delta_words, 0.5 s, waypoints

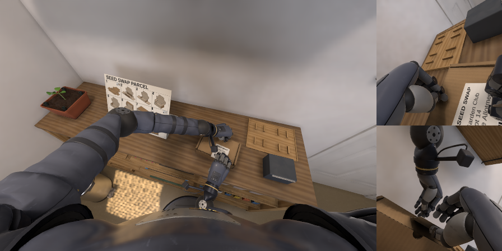R 151 630 237, 38 52 76, 24 -85 47, 14, tips 15 32 124, 21 62 125, 4 62 125, -12 62 122, -28 64 110. L 202 649 344, 23 97 7, -93 24 -27, 0, tips 13 -57 118, 21 -43 122, 4 -52 126, -13 -51 121, -28 -53 109. Base. Head 0 56. Camera 1548, 0 83 56, 100 0 0

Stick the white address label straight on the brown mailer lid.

R right 0 close 14t504536483i499481493m501490496r500494500l500494500 L left 3 up 6 tipaway 0t507477484i499514492m501513493r500500500l500500500 B500500500
